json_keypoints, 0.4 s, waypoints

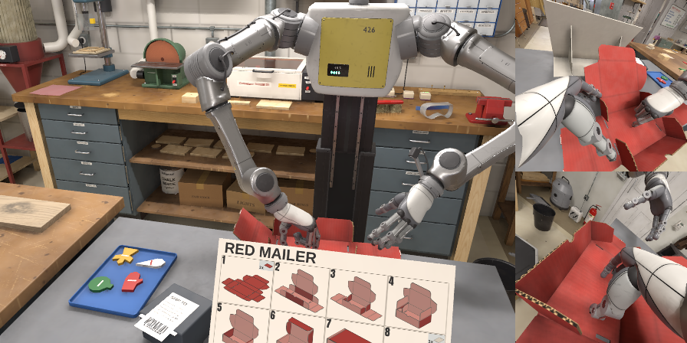R 554 -94 858, 0 1 -100, -4 100 1, 39, tips 12 13 133, 16 90 135, 7 47 80, -11 43 71. L 560 102 969, -14 -71 -69, -99 7 13, 104, tips 9 10 133, 25 -112 135, 7 -113 135, -11 -113 132. Base. Camera 1538 18 1568, -88 -21 -43, -23 97 -1
{"right": {"points": [553.4, -95.0, 978.1, 554.8, -123.4, 857.8, 552.7, -64.1, 858.4], "thumb": [12.5, 12.8, 133.3], "index": [16.1, 89.8, 135.4], "middle": [7.0, 47.0, 80.0], "ring": [-10.8, 43.1, 71.4]}, "left": {"points": [576.5, 188.2, 1051.4, 498.6, 106.9, 976.9, 621.0, 97.9, 961.4], "thumb": [8.7, 10.1, 133.0], "index": [25.0, -112.4, 134.8], "middle": [6.7, -112.8, 135.5], "ring": [-11.1, -113.4, 131.6]}, "base": [0.0, 0.0, 0.000]}

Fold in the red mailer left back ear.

{"right": {"points": [553.1, -95.7, 967.3, 553.9, -116.1, 847.0, 552.5, -72.0, 847.6], "thumb": [13.5, 18.9, 133.3], "index": [16.0, 90.3, 135.5], "middle": [7.1, 47.0, 79.6], "ring": [-10.8, 43.1, 71.5]}, "left": {"points": [611.3, 163.5, 1030.7, 534.5, 92.9, 945.0, 654.4, 63.1, 951.3], "thumb": [8.4, 10.4, 133.4], "index": [24.6, -111.8, 134.8], "middle": [6.7, -112.9, 135.5], "ring": [-11.0, -113.4, 131.6]}, "base": [-0.1, 0.0, 0.000]}
